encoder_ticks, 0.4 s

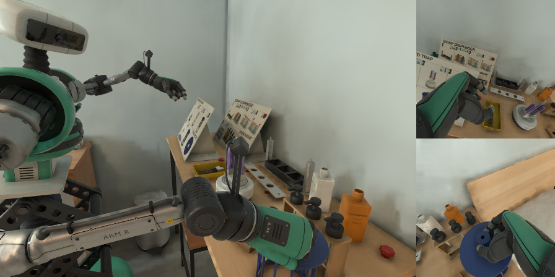R joints -27 62 43 96 71 -40 58, 497 -586 150, 62 43 -66, 56 -83 -1, 16, tips 15 25 124, 16 67 125, 7 45 63, -10 43 56, -22 42 51. L joints 99 61 -74 128 -118 56 -71, 506 55 325, 21 -74 -64, -96 -27 0, 17, tips 15 -25 124, 16 -69 125, 7 -43 74, -10 -40 66, -22 -39 60. Torso joints 232. Camera 211 -812 442, 42 85 -31, 90 -44 0
1744,2749,2542,3144,2859,1597,2711,16,15,25,124,16,67,125,7,45,63,-10,43,56,-22,42,51,3172,2747,1203,3501,701,2687,1239,17,15,-25,124,16,-69,125,7,-43,74,-10,-40,66,-22,-39,60,232

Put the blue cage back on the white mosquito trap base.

1748,2759,2584,3182,2840,1541,2750,1,16,37,122,17,57,123,7,45,63,-10,43,56,-21,41,51,3172,2748,1204,3502,702,2686,1238,17,15,-25,124,15,-69,125,6,-44,74,-10,-40,65,-21,-39,59,232
